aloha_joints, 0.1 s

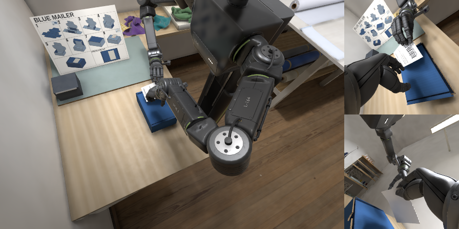R joints 49 62 -113 121 -135 -45 171, 291 -52 961, 26 86 -44, 13 42 90, 0, tips 14 35 104, 18 45 105, 3 43 104, -10 44 102, -23 41 92. L joints 89 42 -113 133 60 -46 26, 340 44 957, -3 12 -99, -28 95 13, 35, tips 13 -16 104, 18 -63 105, 3 -63 105, -10 -64 102, -23 -66 92. Torso joints 791. Base. Camera 515 427 1597, -28 -40 -87, -90 42 9
[1.560, 0.736, -1.970, 2.316, 1.046, -0.800, 0.456, 0.43, 0.013, -0.016, 0.104, 0.018, -0.063, 0.105, 0.003, -0.063, 0.105, -0.010, -0.064, 0.102, -0.023, -0.066, 0.092, 0.856, 1.089, -1.964, 2.107, -2.352, -0.793, 2.990, 0.00, 0.014, 0.035, 0.104, 0.018, 0.045, 0.105, 0.003, 0.043, 0.104, -0.010, 0.044, 0.102, -0.023, 0.041, 0.092, 0.791, 0.000, 0.000, 0.000]

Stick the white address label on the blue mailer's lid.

[1.560, 0.736, -1.970, 2.315, 1.046, -0.800, 0.455, 0.43, 0.013, -0.016, 0.105, 0.017, -0.063, 0.105, 0.003, -0.063, 0.105, -0.010, -0.064, 0.102, -0.023, -0.065, 0.092, 0.852, 1.083, -1.962, 2.108, -2.346, -0.789, 2.981, 0.00, 0.016, 0.045, 0.100, 0.017, 0.039, 0.103, 0.004, 0.040, 0.102, -0.010, 0.044, 0.101, -0.023, 0.041, 0.092, 0.791, 0.000, 0.000, 0.000]
